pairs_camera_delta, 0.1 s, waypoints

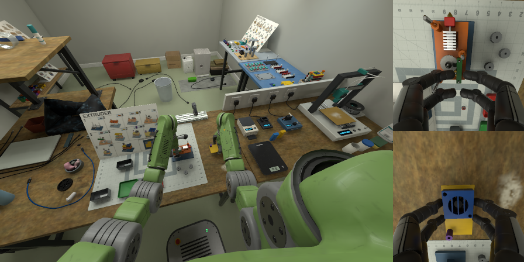R 147 106 875, 0 63 78, 22 76 -61, 54, tips 18 -35 146, 18 35 146, -18 35 146, -18 -35 146. L -136 124 819, 0 63 77, 22 76 -62, 13, tips 18 15 131, 18 -14 131, -18 -11 130, -18 11 130. Base. Camera 789, 0 -63 -78

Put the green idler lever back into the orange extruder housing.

R: position x=+0 y=+0 z=+0 rotation rx=-0.3 ry=+0.6 rz=+0.4 grip=-15 thumb thumb_x=+0 thumb_y=+7 thumb_z=-1 index index_x=+0 index_y=-10 index_z=-2 middle middle_x=+0 middle_y=-10 middle_z=-2 ring ring_x=+0 ring_y=+10 ring_z=-2 | L: position x=+0 y=-9 z=-11 rotation rx=+0.1 ry=+0.5 rz=+0.5 grip=+3 thumb thumb_x=+0 thumb_y=+2 thumb_z=+0 index index_x=+0 index_y=-2 index_z=+0 middle middle_x=+0 middle_y=-4 middle_z=+0 ring ring_x=+0 ring_y=+4 ring_z=+0 | base forward=+0 left=+0 turn_left=+0.0
